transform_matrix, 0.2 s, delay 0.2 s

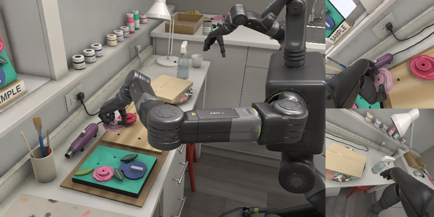R 390 -447 984, 0 1 -100, 88 -48 0, 96, tips 15 -12 123, 21 106 124, 4 106 125, -13 107 122, -28 104 102. L 644 135 853, 0 0 -100, -98 -18 0, 17, tips 17 -24 107, 17 -68 108, 7 -44 65, -10 -41 58, -21 -40 53. Base. Camera 129 1005 1500, 30 -81 -50, -94 -34 1
right matrix: 0.478 0.879 -0.001 0.390 0.879 -0.478 0.007 -0.447 0.005 -0.005 -1.000 0.984; gripper: 0.096; thumb: 0.015 -0.012 0.123; index: 0.021 0.106 0.124; middle: 0.004 0.106 0.125; ring: -0.013 0.107 0.122; little: -0.028 0.104 0.102
left matrix: 0.176 -0.984 -0.003 0.644 -0.984 -0.176 0.002 0.135 -0.003 0.002 -1.000 0.853; gripper: 0.017; thumb: 0.017 -0.024 0.107; index: 0.017 -0.068 0.108; middle: 0.007 -0.044 0.065; ring: -0.010 -0.041 0.058; little: -0.021 -0.040 0.053
base: 0.000 0.000 0.000

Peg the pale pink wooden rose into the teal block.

right matrix: 0.477 0.879 -0.002 0.390 0.879 -0.477 0.006 -0.447 0.004 -0.005 -1.000 0.984
left matrix: -0.125 -0.992 -0.006 0.636 -0.992 0.125 -0.001 0.217 0.002 0.006 -1.000 0.857; gripper: 0.002; thumb: 0.018 -0.033 0.104; index: 0.019 -0.058 0.104; middle: 0.007 -0.044 0.063; ring: -0.010 -0.042 0.056; little: -0.021 -0.041 0.051
